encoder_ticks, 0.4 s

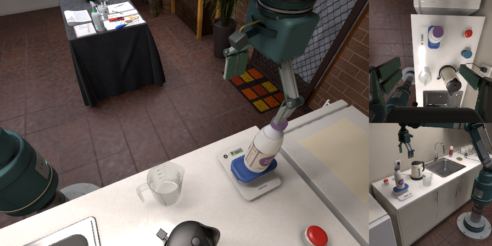R joints 30 35 85 0 89 -31, 880 -498 445, 1 0 -100, 1 -100 0, 164. Torso joints 171. Camera 566 -773 808, 27 58 -77, 91 -42 0
2394,2442,3012,2051,3065,1698,164,171

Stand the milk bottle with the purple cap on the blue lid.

2396,2420,3020,2050,3074,1696,164,171
